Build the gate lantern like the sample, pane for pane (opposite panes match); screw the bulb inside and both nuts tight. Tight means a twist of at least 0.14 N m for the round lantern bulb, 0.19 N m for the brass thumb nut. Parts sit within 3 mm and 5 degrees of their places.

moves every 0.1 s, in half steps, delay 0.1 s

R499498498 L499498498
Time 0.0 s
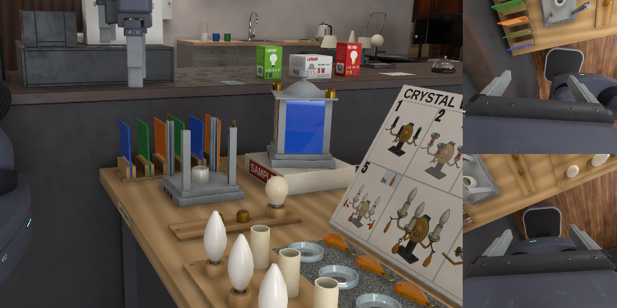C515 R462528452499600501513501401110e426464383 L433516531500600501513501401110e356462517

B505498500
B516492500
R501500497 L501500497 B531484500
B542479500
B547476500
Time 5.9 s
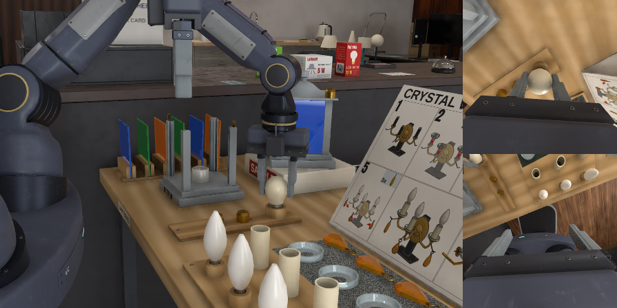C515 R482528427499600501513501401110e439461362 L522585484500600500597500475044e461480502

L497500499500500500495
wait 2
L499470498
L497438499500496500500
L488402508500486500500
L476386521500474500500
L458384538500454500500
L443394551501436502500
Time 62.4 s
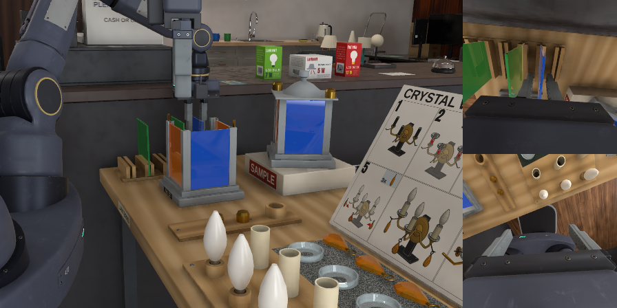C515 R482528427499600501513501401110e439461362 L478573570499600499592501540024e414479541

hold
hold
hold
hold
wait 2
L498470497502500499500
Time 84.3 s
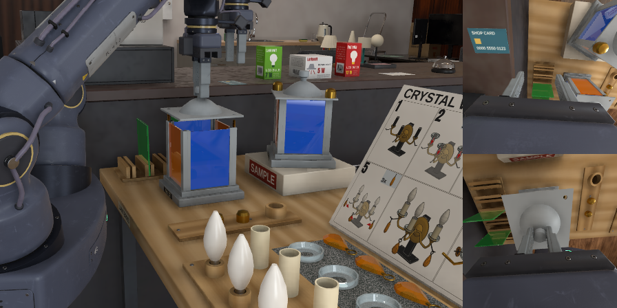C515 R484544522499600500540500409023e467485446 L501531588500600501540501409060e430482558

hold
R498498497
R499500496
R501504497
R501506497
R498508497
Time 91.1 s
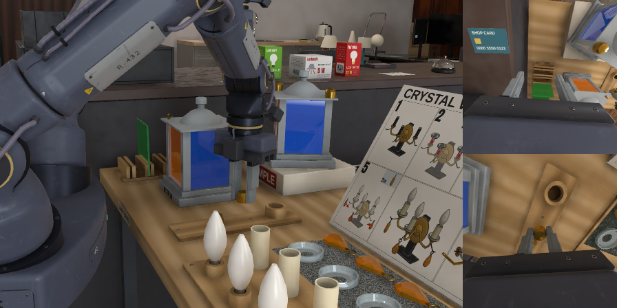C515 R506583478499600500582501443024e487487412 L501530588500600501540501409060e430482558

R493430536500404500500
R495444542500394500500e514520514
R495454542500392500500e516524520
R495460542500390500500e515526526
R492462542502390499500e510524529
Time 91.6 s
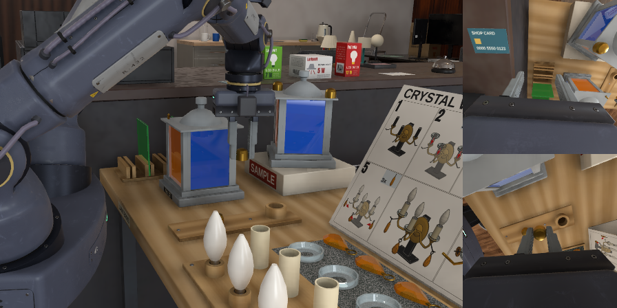C515 R505567489499600499597501526024e488489414 L501531588500600501540501409060e430482558

R491462544502390499500e508524533
R491464544502390499500e506524537
R492464542500392500500e504522538
R493464541500392500500e501522540
R492462542502390499500e497520543
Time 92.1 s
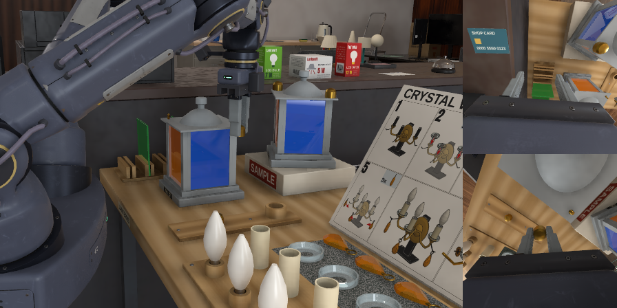C515 R504557502500600499524501597024e490495424 L501530588500600501540501409060e430482558

R492464542502390499500e494520545
R493464541502392499500e491518547
R492466539500396500500e486516551
R493474536500406500500e485516546
R492486532502418499500e488516539
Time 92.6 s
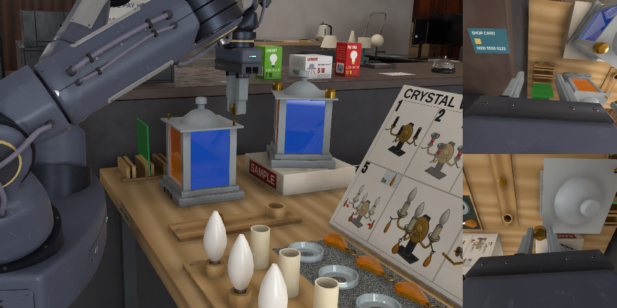C515 R502549511500600500443500582024e488499433 L501530588500600501540501409060e430482558

R495508521502444499500
R497524509502468499500
R498520501500486500500
R499508498500494500500
hold
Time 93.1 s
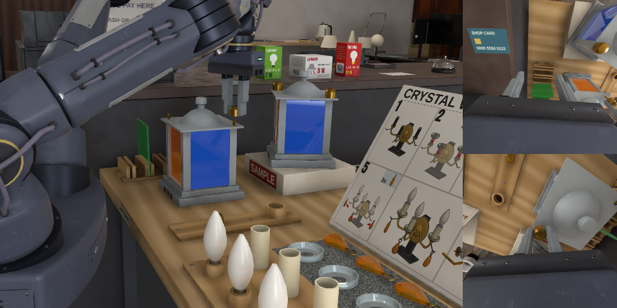C515 R501552515500600500417500556024e487502438 L501530588500600501540501409060e430482558

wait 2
R501500497
R501504497
R501506497
R499508498
R499508498
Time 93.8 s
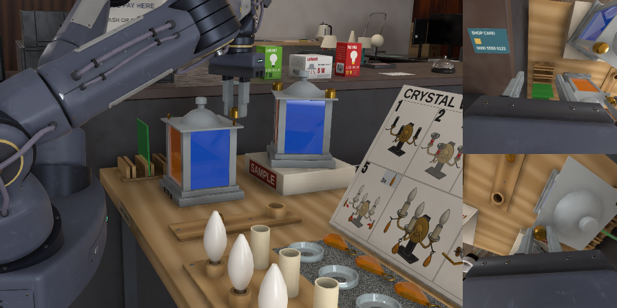C515 R502553516501600500417500556024e487503438 L501530588500600501540501409060e430482558

R498508497
R498506497
R498508497
R498512497
R498516497
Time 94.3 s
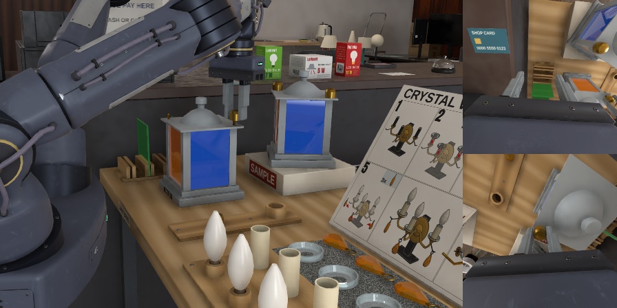C515 R502554516501600500417500556024e488503438 L501530588500600501540501409060e430482558

R498498497500500500500
R498494497
hold
hold
hold
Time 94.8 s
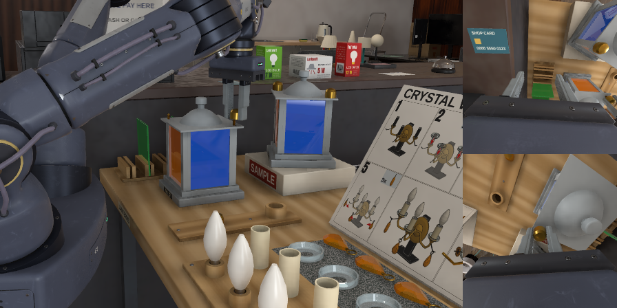C515 R502554516501600500417500556024e488503438 L501530588500600501540501409060e430482558

hold
R499496498502500499500
R498494497505500497500
R498492497507500493500
hold
R501498497502500499500
R499504498
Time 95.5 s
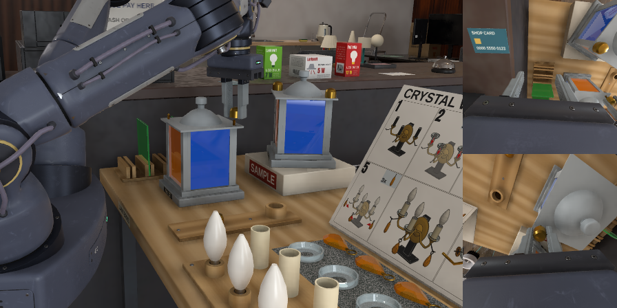C515 R502553516504600504417501556024e488501436 L501530588500600501540501409060e430482558

R498508497
R498510497
R498510497
R499512498
R499516498
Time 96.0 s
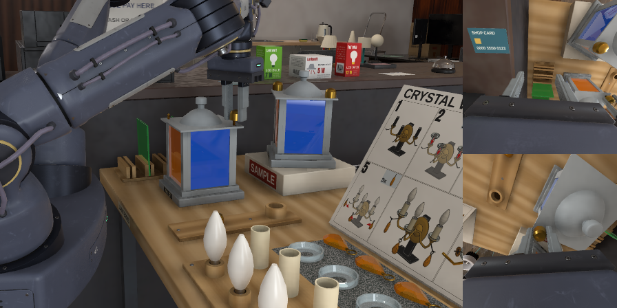C515 R502555516504600504417501556024e489502435 L501530588500600501540501409060e430482558

R499498498
hold
hold
hold
hold
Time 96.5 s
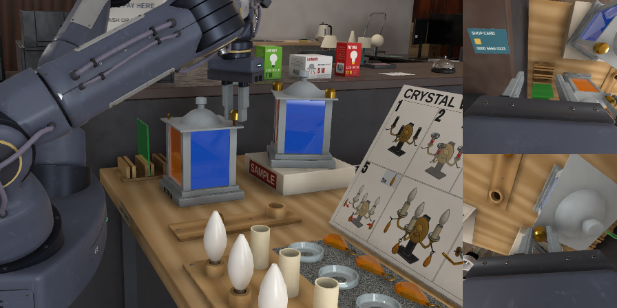C515 R502555516503600504417501556024e489502436 L501531588500600501540501409060e430482558

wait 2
R495494496
R493490497
hold
R496498498
R498504497
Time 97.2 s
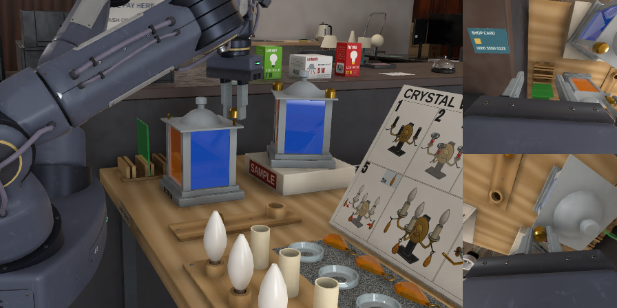C515 R501554516504600504417501556024e488501436 L501530588500600501540501409060e430482558

R498508497
R498512497
R498512497
R499510498
R499508498
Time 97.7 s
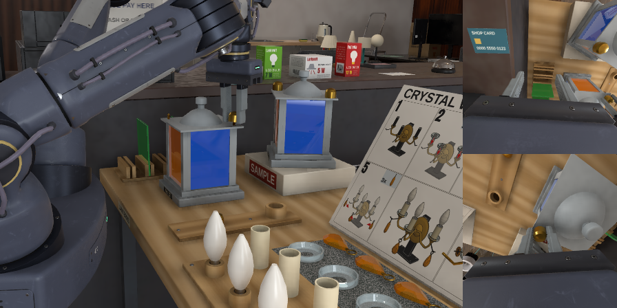C515 R501556515504600504417501556024e489502435 L501530588500600501540501409060e430482558

hold
hold
R501504497501550502500
R501504497502600503500
R501504497503624505500e494492502
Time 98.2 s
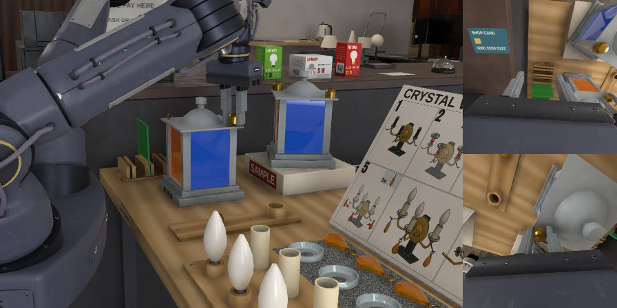C515 R501557516504600504424500565024e489502435 L501531588500600501540501409060e430482558

R501504497503626505500
R501504497503628505500
R501502497503630505500
R501502497505630504500e491488501
R501502497505628504500
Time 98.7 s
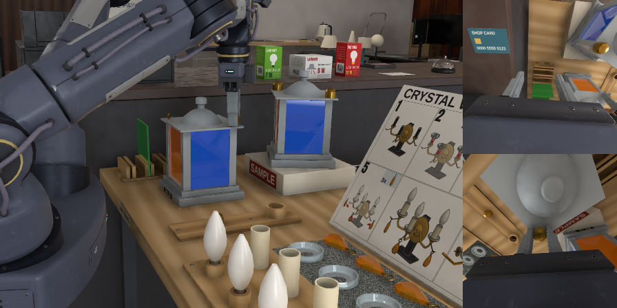C515 R502557516503600502535497594024e485497436 L501531588500600501540501409060e430482558

R499502496505628504500
R499502496505628504500
R499502496503628505500
R499502496503630505500e489488505
R499502496503626505500
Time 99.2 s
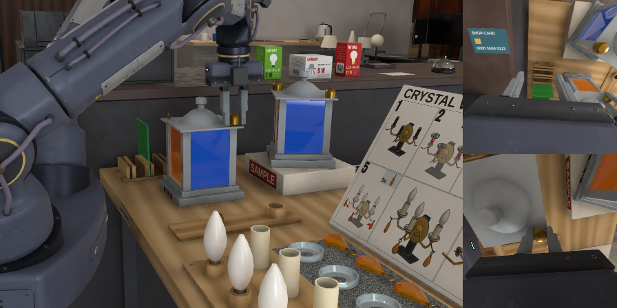C515 R502557515502600503598498520024e482493436 L501531588500600501540501409060e430482558

R499502496502628503500
R499502496502628503500
R499502496503630505500
R499502496503628505500e484490506
R498502497503628505500
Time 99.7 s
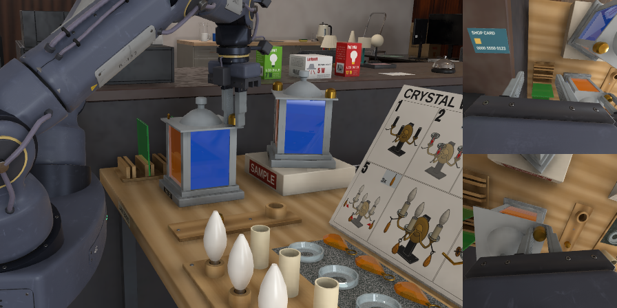C515 R502557515502600504561502421024e478489438 L501531588500600501540501409060e430482558

R498502497506628506500
R498502497506630506500
R498502497506630506500
R498502497503628505500e482492509
R498502497505630504500
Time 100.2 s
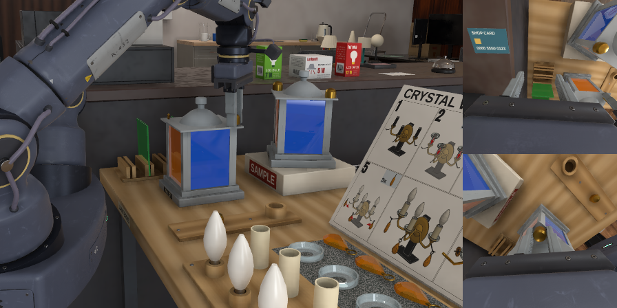C515 R501557515502600504456505410024e473485440 L501531588500600501540501409060e430482558

R498502497505614504514
R498502497503528501500
R499502498498438497500
R499500498497384495500
R498500497497374495500
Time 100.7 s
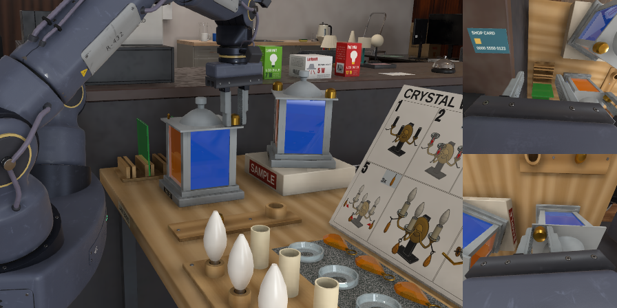C515 R501557515503600504420505441033e470484441 L501530588500600501540501409060e430482558

R499500496498372494500e529516485
R501500497498370494500
R501500497497372495500
R501498497497374495500
R497498499497374495500
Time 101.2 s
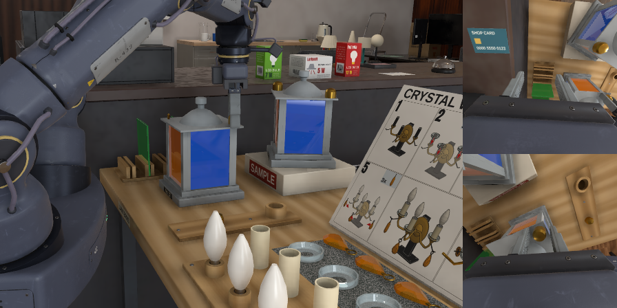C515 R502557514502600504519504402038e476488438 L501530588500600501540501409060e430482558

R498496497497374495500
R496498498497374495500e521520495
R499498498497374495500
R499498498497372495500
R499496498497372495500
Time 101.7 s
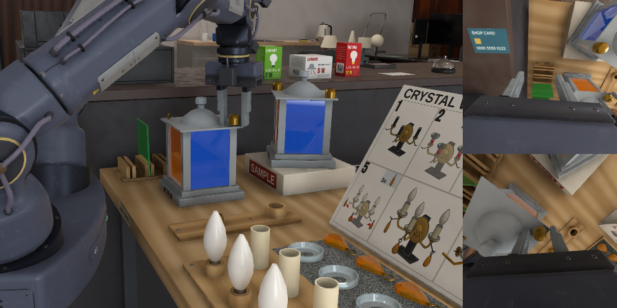C515 R502557515502600503597499474038e481492437 L501530588500600501540501409060e430482558

R498496497497372495500e518522498
R498498497497374495500
R499498498497374495500
R497498499497374495500
R496496498497372495500e514520500
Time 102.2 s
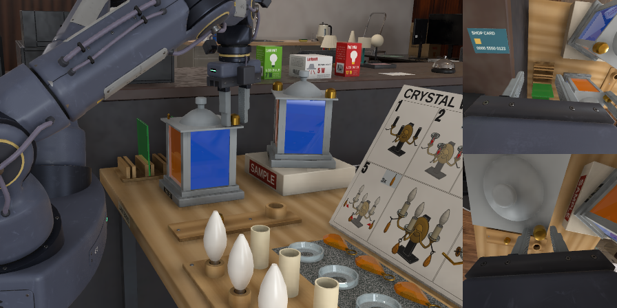C515 R502557515503600503557496582038e485497436 L501530588500600501540501409060e430482558

R498496497497372495500
R499498496497374495500
R499498498498370494480
R498498497497372495500e512520499
R498498497497382495500
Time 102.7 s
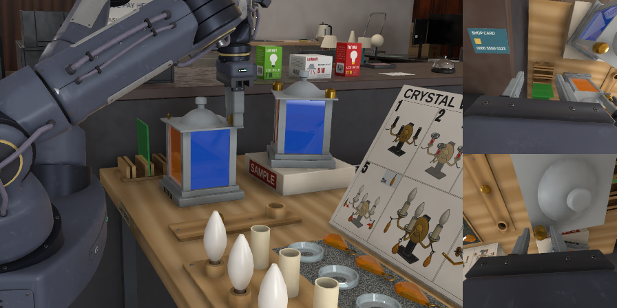C515 R501556516504600504450499587038e488501435 L501531588500600501540501409060e430482558

R499498498498422497500
hold
R499498498500496500500
hold
hold
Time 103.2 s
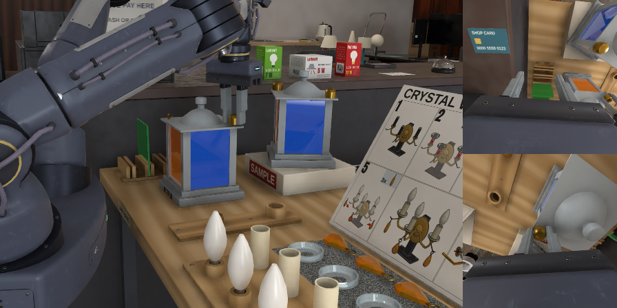C515 R501556515504600504417501556024e489502435 L501530588500600501540501409060e430482558

hold
R499498498501550502500
R499498498504600502500
R498498497505628504500e493488500
R498498497505628504500
R499498496504628507500
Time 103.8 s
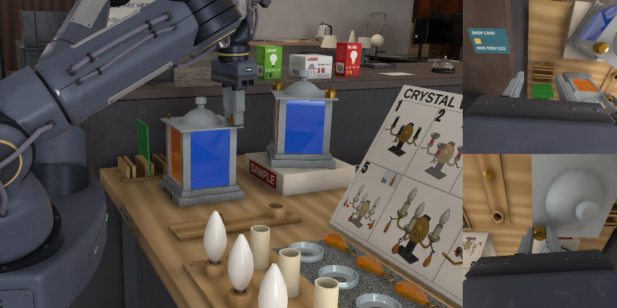C515 R501556516504600503459499591024e488500435 L501531588500600501540501409060e430482558

R499498496506626506500
R499498496505626504500e491486501
R501498497504628502500
R498498497503626505500
R498498497503628505500
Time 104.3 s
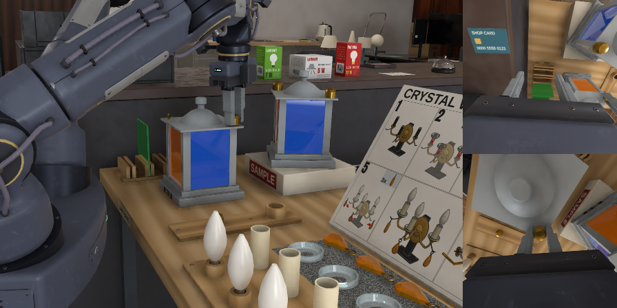C515 R502557516503600503563496577024e485496436 L501530588500600501540501409060e430482558

R498498497503628505500
R498498497503626505500e487486506
R498498497503626505500
R498498497503626505500
R498498497503628505500e483488507
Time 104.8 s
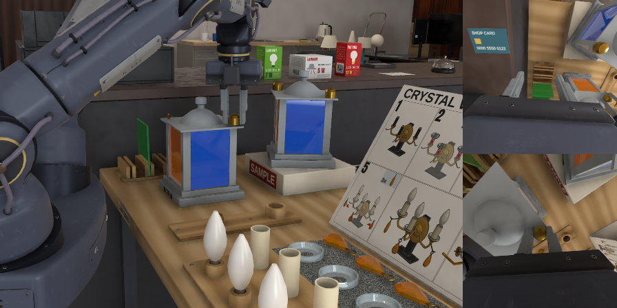C515 R502557515502600504594500466024e480491437 L501530588500600501540501409060e430482558

R498498497503630505500
R498498497503626505500
R498498497505628504500
R498498497505628504500e484488506
R498498497506628506500
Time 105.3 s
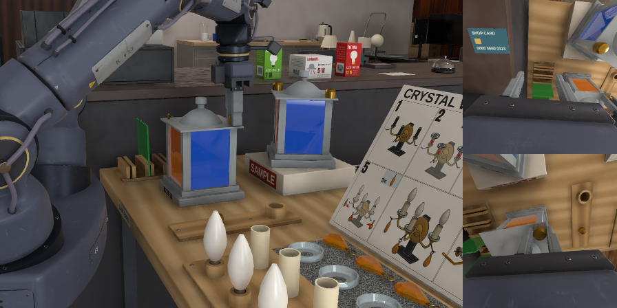C515 R501557515503600504521503402024e476487439 L501530588500600501540501409060e430482558

R498498497506630506500
R498498497505630504500
R498498497505626504500
R499498496505612504514
R499498496503526501500
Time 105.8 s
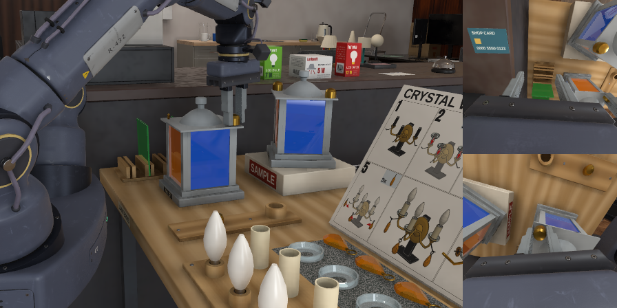C515 R501557515503600504420505440024e470484441 L501531588500600501540501409060e430482558

R499498496498436497500e517510493
R499498496497382495500
R499498496497370495500
R496498498497370495500
R497500499497372495500
